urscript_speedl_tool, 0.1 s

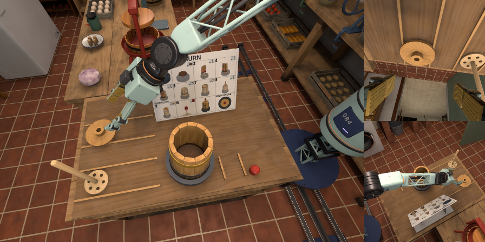R -281 548 363, -72 68 -13, 17 -1 -99, 123. Camera 1593, -2 86 51, 100 2 0

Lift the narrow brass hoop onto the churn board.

speedl(in_tool([0.045, 0.082, -0.201, 0.06, 0.24, 0.11]), a=5)
rq_move(61)
